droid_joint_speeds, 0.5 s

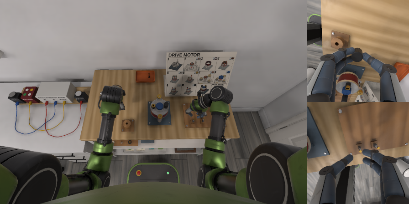R joints 12 -4 112 39 -109 93, 427 -238 975, 0 -6 -100, -6 -100 6, 22, tips 0 -20 146, 12 19 147, -12 19 147. L joints -9 -6 117 -13 -73 -162, 480 184 1002, 0 0 -100, 98 18 0, 16, tips 0 17 144, 12 -15 146, -12 -16 146. Torso joints 769. Base. Head 0 62. Camera 97 -1 1756, 47 0 -88, 0 -100 0

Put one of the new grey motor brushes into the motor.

[0.03, 0.00, -0.11, -0.03, 0.02, -0.16, 0.83, 0.000, 0.000, 0.000, 0.000, 0.000, 0.000, 0.000, 0.000, 0.000, 0.00, 0.00, 0.00, 0.00, 0.00, 0.00, 0.99, 0.000, 0.000, 0.000, 0.000, 0.000, 0.000, 0.000, 0.000, 0.000, 0.000, 0.000, 0.000, 0.000, 0.00, 0.00]
